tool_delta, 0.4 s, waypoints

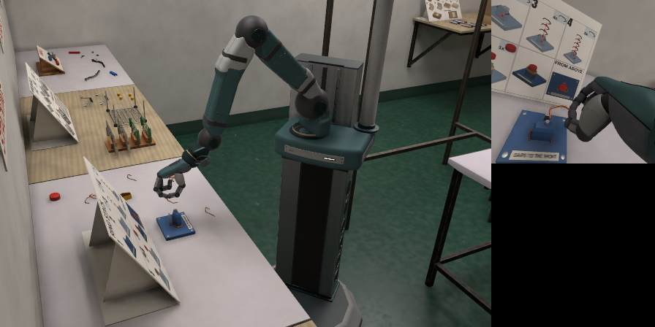R -237 828 1295, -11 94 -32, -99 -13 -5, 0, tips 18 39 106, 19 52 107, 7 45 62. Base. Camera 916, 1 47 88, 100 -2 0

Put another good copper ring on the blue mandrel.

R512485517500502497500t500503498i500496497m500500500 B500500500
